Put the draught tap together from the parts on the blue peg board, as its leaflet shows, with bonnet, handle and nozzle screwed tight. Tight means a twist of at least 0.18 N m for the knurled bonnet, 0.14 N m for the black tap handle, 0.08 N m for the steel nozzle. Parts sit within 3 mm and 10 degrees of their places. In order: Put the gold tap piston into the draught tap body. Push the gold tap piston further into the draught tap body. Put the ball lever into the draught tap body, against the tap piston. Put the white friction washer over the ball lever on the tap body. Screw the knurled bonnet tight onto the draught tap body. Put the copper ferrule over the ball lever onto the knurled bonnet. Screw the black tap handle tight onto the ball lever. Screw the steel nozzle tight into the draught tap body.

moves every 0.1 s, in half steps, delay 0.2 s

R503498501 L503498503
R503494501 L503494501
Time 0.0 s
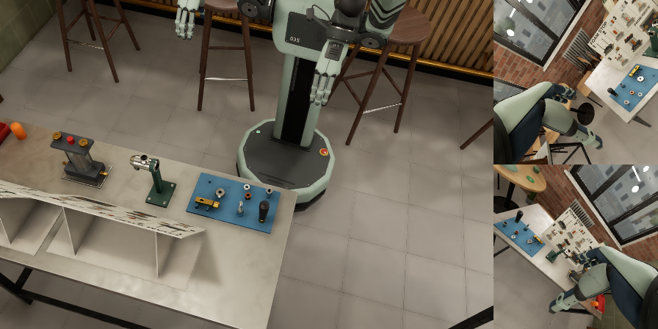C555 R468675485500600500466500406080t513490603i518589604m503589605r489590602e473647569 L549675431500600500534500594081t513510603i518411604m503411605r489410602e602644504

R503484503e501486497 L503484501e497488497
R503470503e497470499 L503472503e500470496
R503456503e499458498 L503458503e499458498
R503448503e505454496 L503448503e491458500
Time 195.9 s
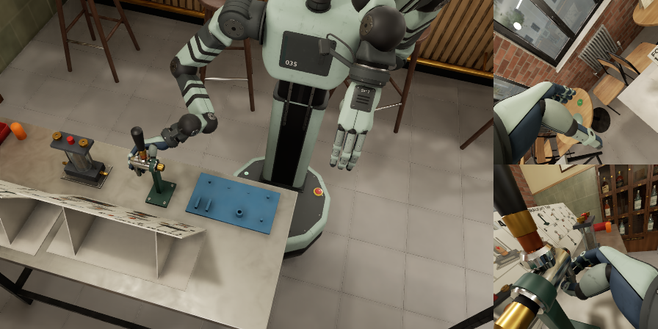C555 R426755421468541414406499534024t513521604i520558605m505558606r492533555e454736512 L546643363500600500527500596081t513510603i518411604m503411605r489410602e594612439

hold
R503498501
hold
hold
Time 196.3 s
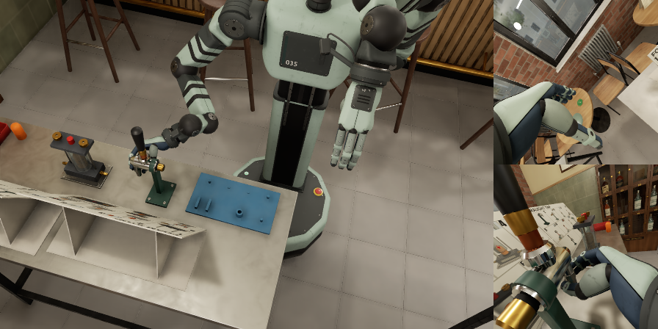C555 R427755421468541414406499534024t513521604i520558605m505558606r492533555e455736512 L546643364500600500527500596081t513510603i518411604m503411605r489410602e594612439

R501498502500498500500t500501501i500498501m500496500
R502500504500496500500t500503501i500496501m500494500
Rt500504500i500495500
R501498502500498500500t500505500i500493500m500494500
Rt500505500i500497500
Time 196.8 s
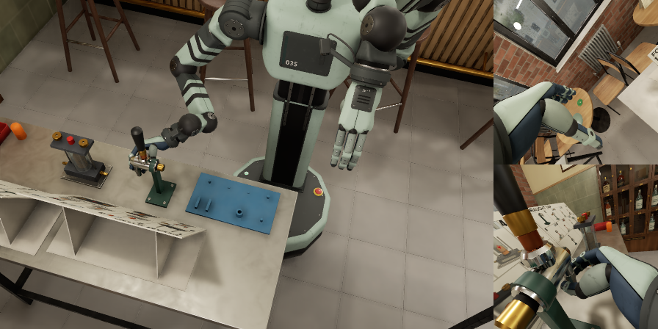C555 R427755421470541414406499533021t513522605i520556606m505555606r492533555e454735513 L546643364500600500527500596081t513510603i518411604m503411605r489410602e594612439

Rt500505499i499496499m500497499
Rt502518493i498491496m500492495r500501498
Rt503528487i498485493m499487492r500500497
Rt504530485i498483493m499486492
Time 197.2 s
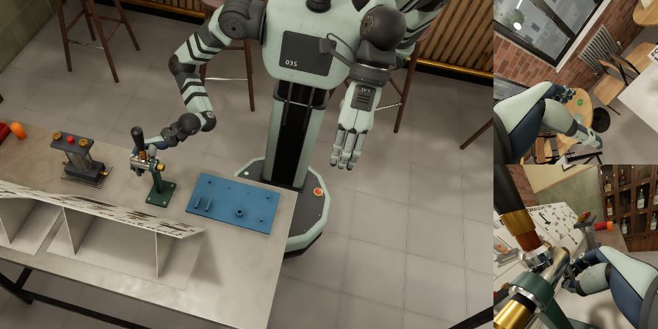C555 R426755421471541414405499532015t513524605i520553606m505551606r492533555e453734513 L546643364500600500527500596081t513510603i518411604m503411605r489410602e594612439

Rt504530486i497483493m499486493r500500498
Rt503527488i497484494m500488494r500500498
Rt502521492i497487496m501491496r500500498
Rr500500498
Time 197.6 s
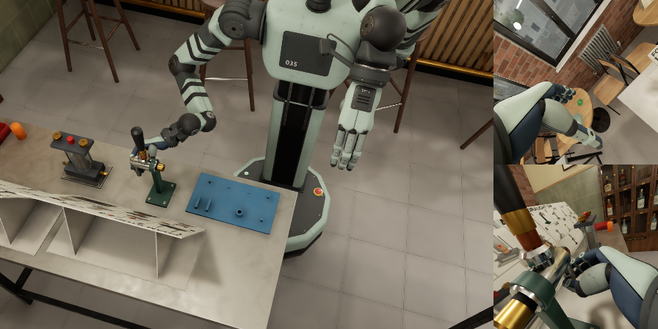C555 R426755421471541414405499532012t513526604i520553605m503550605r492534552e453734513 L546643364500600500527500596081t513510603i518411604m503411605r489410602e594612439

R501498502r500500498
Rr500501498
R501496502
Rt503523491i498486495m500490496r500501499
Rr500501499
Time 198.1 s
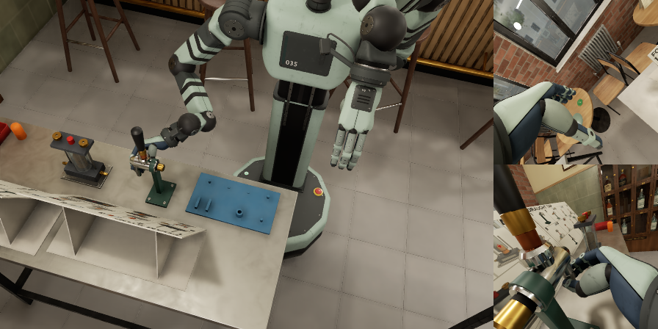C555 R426755421471541414405499532013t513526604i520553606m505550605r492534549e453734513 L546643364500600500527500596081t513510603i518411604m503411605r489410602e594612439

R501496502501496502500
R501496502501488502500t503526489i498485495m499489495r500501499
R498496501498478501500t504529487i498483494m499488494e442436526
R496496502498470501500t504530486i498483493m499487493e421404524
R497496503500470500500
